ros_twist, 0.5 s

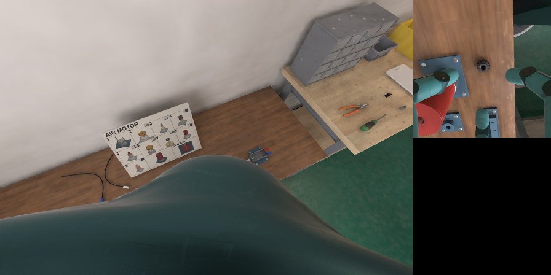R 17 285 96, 0 0 -100, -100 9 0, 68, tips 0 -43 152, 37 21 152, -36 21 153. Base. Camera 91 9 957, 44 6 -90, 14 -99 0

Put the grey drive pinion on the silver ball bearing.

twist: {linear: {x: -0.002, y: -0.002, z: -0.086}, angular: {x: 0.00, y: 0.00, z: 0.00}}
gripper: {position: 0.068}
thumb: {thumb_x: 0.000, thumb_y: 0.000, thumb_z: 0.000}
index: {index_x: 0.000, index_y: 0.000, index_z: 0.000}
middle: {middle_x: 0.000, middle_y: 0.000, middle_z: 0.000}
cmd_vel: {linear: {x: 0.000, y: 0.000}, angular: {z: 0.000}}
